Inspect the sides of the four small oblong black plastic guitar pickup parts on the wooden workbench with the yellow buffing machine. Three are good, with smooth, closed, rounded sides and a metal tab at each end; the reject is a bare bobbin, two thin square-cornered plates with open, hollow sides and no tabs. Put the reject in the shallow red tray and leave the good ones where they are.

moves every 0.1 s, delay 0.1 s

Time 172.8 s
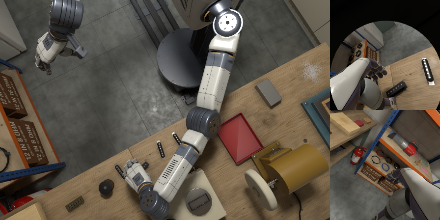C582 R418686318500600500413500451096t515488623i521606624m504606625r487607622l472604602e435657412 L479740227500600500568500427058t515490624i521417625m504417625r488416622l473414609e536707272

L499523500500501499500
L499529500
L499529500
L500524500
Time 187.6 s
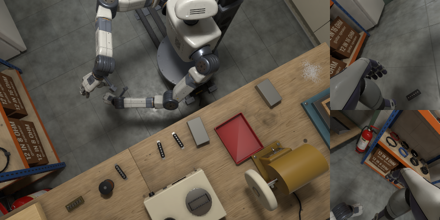C582 R418788318500600500413500451096t515488623i521606624m504606625r487607622l472604602e434756412 L410914332500600500589500454064t515493624i521414625m504414625r487413622l472411609e511855319

R500521500e500521500 L500521500e500521500
R500522500e500522500 L500522500e500521500
R500521500e500521500 L500521500e500521500
R500522500e500522500 L500522500e500521500
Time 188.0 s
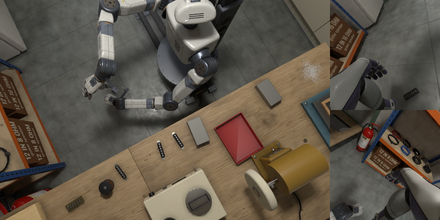C582 R418796318500600500413500451096t515488623i521606624m504606625r487607622l472604602e434765412 L410922332500600500589500454064t515493624i521414625m504414625r487413622l472411609e511863319

R500521500e500521500 L500520500e500521500
R500521500e500521500 L500520500e500521500
R500521500e500521500 L500521500e500521500
R500520500e500521500 L500521500e500521500
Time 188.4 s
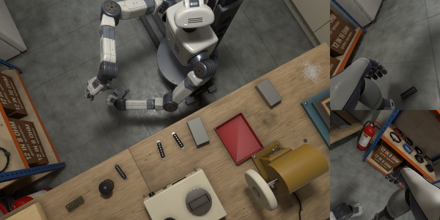C582 R418805318500600500413500451096t515488623i521606624m504606625r487607622l472604602e434774412 L410931332500600500589500454064t515493624i521414625m504414625r487413622l472411609e511872319

R500521500e500521500 L500521500e500521500
R500520500e500520500 L500520500e500521500
R500521500e500521500 L500521500e500521500
R500521500e500521500 L500521500e500521500
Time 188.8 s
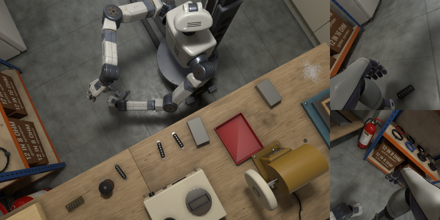C582 R418814318500600500413500451096t515488623i521606624m504606625r487607622l472604602e434783412 L410940332500600500589500454064t515493624i521414625m504414625r487413622l472411609e511881319

R500521500e500521500 L500520500e500521500
R500519500e501520500 L500519500e500521499
R500516500e502519499 L500517500e500521498
R500513500e502516499 L500513500e500518498
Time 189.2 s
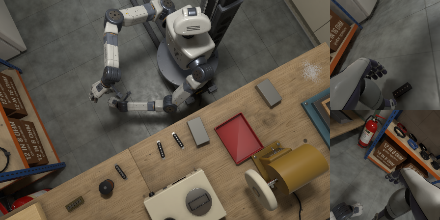C582 R418822318500600500413500451096t515488623i521606624m504606625r487607622l472604602e434792412 L410948332500600500589500454064t515493624i521414625m504414625r487413622l472411609e512890318

R500508500e501510499 L500508500e500511499
R500504500 L500504500
hold
L500501500
